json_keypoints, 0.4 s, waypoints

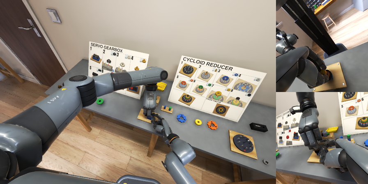R 419 -17 39, 20 80 -57, 97 -22 3, 0, tips 35 77 94, 29 110 121, 6 40 65, -13 38 59. L 495 13 61, 0 0 -100, 100 8 0, 14, tips 17 -30 124, 25 -60 124, 6 -61 124, -13 -42 59. Base. Camera 125 11 671, 63 9 -77, 14 -99 0
{"right": {"points": [394.8, -112.7, 106.5, 409.1, -14.5, 38.3, 428.6, -19.0, 38.9], "thumb": [35.1, 76.9, 94.0], "index": [29.5, 109.7, 120.7], "middle": [5.6, 40.4, 64.6], "ring": [-13.0, 37.6, 59.4]}, "left": {"points": [494.7, 12.9, 181.2, 511.7, 14.1, 61.2, 478.0, 11.3, 61.2], "thumb": [17.1, -30.0, 123.7], "index": [24.7, -59.7, 124.4], "middle": [5.6, -60.9, 123.6], "ring": [-13.4, -41.8, 59.2]}, "base": [0.0, 0.0, 0.000]}

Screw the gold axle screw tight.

{"right": {"points": [396.2, -112.8, 100.9, 407.9, -14.8, 31.8, 427.4, -19.2, 31.8], "thumb": [35.1, 76.8, 94.0], "index": [29.6, 103.2, 122.9], "middle": [5.6, 40.1, 64.6], "ring": [-12.8, 37.9, 59.1]}, "left": {"points": [494.6, 12.3, 186.8, 512.4, 17.9, 66.8, 476.5, 7.1, 66.8], "thumb": [17.2, -27.9, 123.9], "index": [24.6, -62.8, 125.0], "middle": [5.6, -62.9, 123.6], "ring": [-13.6, -41.7, 58.8]}}
